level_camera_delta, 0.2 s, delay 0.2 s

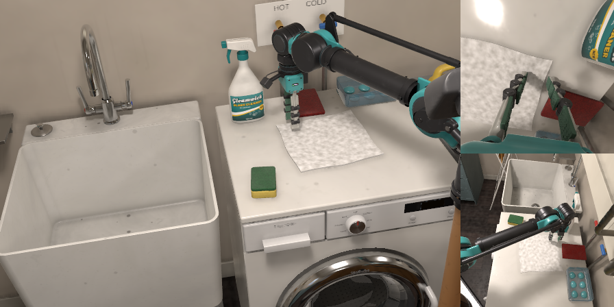R 98 969 1497, 0 100 0, -23 0 97, 43. Camera 1854, -5 59 81, 100 9 0

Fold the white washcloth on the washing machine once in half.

R500514499500500500500
